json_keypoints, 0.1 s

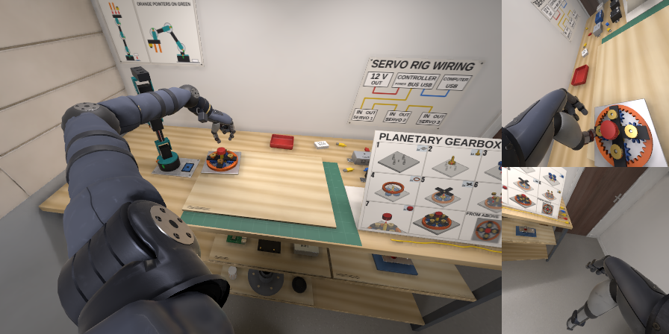R 388 -434 268, 0 0 -100, 100 0 0, 96, tips 15 -12 123, 21 106 124, 4 106 125, -13 107 122, -28 104 102. L 449 682 111, 5 9 -99, -97 25 -2, 18, tips 15 -24 124, 15 -70 125, 6 -44 74, -10 -40 66, -22 -39 59. Base. Head 52 40. Camera 102 67 546, 47 60 -64, 79 -62 0
{"right": {"points": [388.0, -433.8, 388.1, 330.0, -433.8, 268.1, 446.0, -433.8, 268.1], "thumb": [14.9, -12.0, 123.1], "index": [21.1, 105.6, 124.2], "middle": [3.9, 106.2, 125.3], "ring": [-12.5, 106.7, 121.6], "little": [-28.2, 104.4, 102.2]}, "left": {"points": [443.8, 671.7, 230.0, 430.9, 687.1, 110.2, 468.0, 677.6, 111.1], "thumb": [14.7, -23.6, 124.1], "index": [15.2, -70.1, 125.0], "middle": [6.3, -43.7, 73.9], "ring": [-9.8, -40.2, 65.7], "little": [-21.5, -39.1, 59.4]}, "base": [0.0, 0.0, 0.000], "head": [0.905, 0.696]}

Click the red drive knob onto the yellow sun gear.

{"right": {"points": [388.3, -433.8, 388.2, 330.2, -433.7, 268.2, 446.2, -433.7, 268.2]}, "left": {"points": [444.3, 664.5, 231.0, 428.6, 673.9, 110.8, 467.6, 674.7, 112.1], "thumb": [14.7, -23.0, 124.1], "index": [14.9, -70.6, 124.9], "middle": [6.2, -44.2, 74.0], "ring": [-10.5, -40.2, 65.7], "little": [-21.4, -39.1, 59.5]}}
